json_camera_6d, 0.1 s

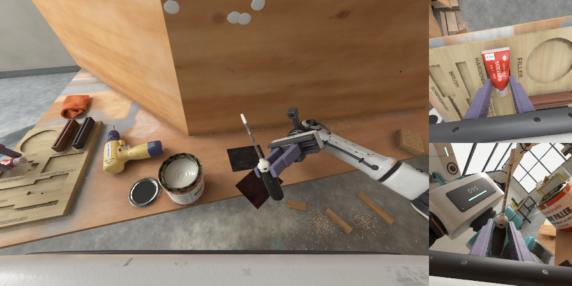R 122 63 331, -73 39 -56, -53 21 82, 32. L -657 58 458, 26 56 79, -20 -76 61, 39. Base. Head 0 51. Camera 1364, 0 -62 -78
{"right": {"position": [0.122, 0.063, 0.331], "rotation": [-0.440, -0.896, -0.058, -0.528, 0.206, 0.824], "gripper": 0.032}, "left": {"position": [-0.657, 0.058, 0.458], "rotation": [-0.945, 0.316, 0.082, -0.203, -0.764, 0.613], "gripper": 0.039}, "base": [0.000, 0.000, 0.000], "head": [0.000, 0.898]}

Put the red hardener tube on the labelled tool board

{"right": {"position": [0.122, 0.063, 0.331], "rotation": [-0.441, -0.896, -0.056, -0.528, 0.209, 0.823], "gripper": 0.000}, "left": {"position": [-0.656, 0.060, 0.459], "rotation": [-0.945, 0.316, 0.081, -0.202, -0.763, 0.615], "gripper": 0.034}, "base": [0.000, 0.000, 0.000], "head": [0.000, 0.898]}
